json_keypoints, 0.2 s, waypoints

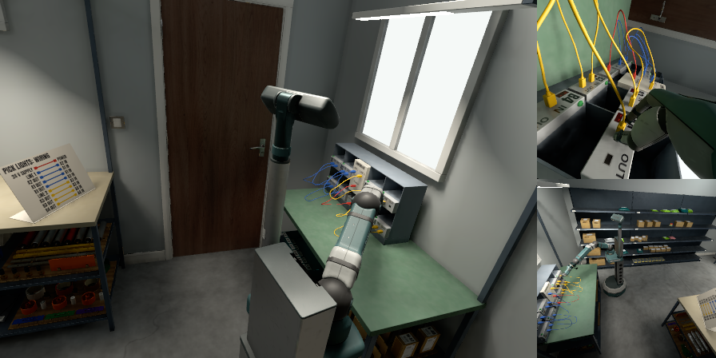R 765 464 229, 88 -8 -47, 10 99 3, 3, tips 16 34 124, 16 57 126, 7 45 63. Base. Camera -440 -445 918, 45 79 -41, 89 -45 10
{"arm": {"points": [659.7, 473.0, 285.3, 764.3, 452.5, 229.1, 766.6, 475.0, 229.7], "thumb": [16.1, 33.7, 124.3], "index": [16.0, 57.3, 126.1], "middle": [6.8, 45.3, 62.5]}, "base": [0.0, 0.0, 0.000]}

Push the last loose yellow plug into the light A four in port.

{"arm": {"points": [668.6, 472.1, 285.3, 773.5, 452.9, 229.4, 775.6, 472.7, 230.1], "thumb": [20.1, 72.4, 104.9], "index": [24.3, 19.1, 103.4], "middle": [6.7, 45.3, 63.2]}, "base": [0.1, 0.0, 0.000]}
